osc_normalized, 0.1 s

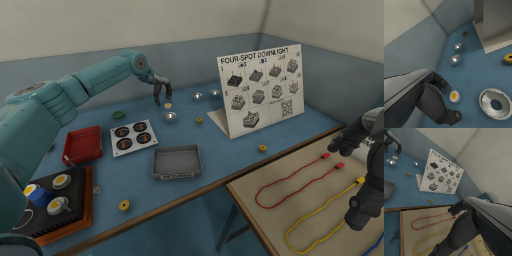R 399 -93 250, 0 0 -100, 100 0 0, 96, tips 15 -12 123, 21 106 124, 4 106 125. L 693 440 63, -1 -1 -100, -100 5 1, 54, tips 15 -12 124, 22 -81 126, 4 -81 126. Base. Camera 200 39 440, 67 35 -66, 46 -89 0

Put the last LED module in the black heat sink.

[0.000, 0.000, 0.000, 0.000, 0.000, 0.000, -1.00, 0.000, 0.000, 0.000, 0.000, 0.000, 0.000, 0.000, 0.000, 0.000, 0.047, 0.002, -0.038, -0.003, 0.009, 0.047, -0.12, 0.000, 0.000, 0.000, 0.000, 0.000, 0.000, 0.000, 0.000, 0.000, 0.000, 0.000, 0.000]
